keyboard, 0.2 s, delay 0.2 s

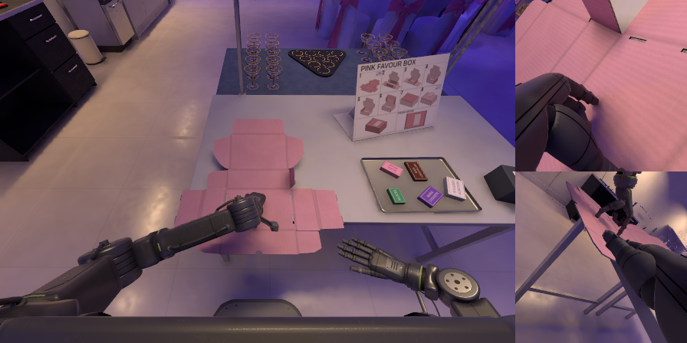R 296 636 131, -30 93 20, -79 -36 49, 24, tips 47 87 63, 23 121 81, 4 126 89, -15 122 82, -33 103 72. L 4 623 300, 0 100 0, -26 0 -97, 58, tips 14 8 102, 13 -88 104, 5 -36 63, -8 -34 55, -18 -32 50. Base. Head 0 53. Camera 1415, 0 80 60, 100 0 0

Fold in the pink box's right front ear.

R> a20 f15 w14 middle 0 2 -2 L> x15
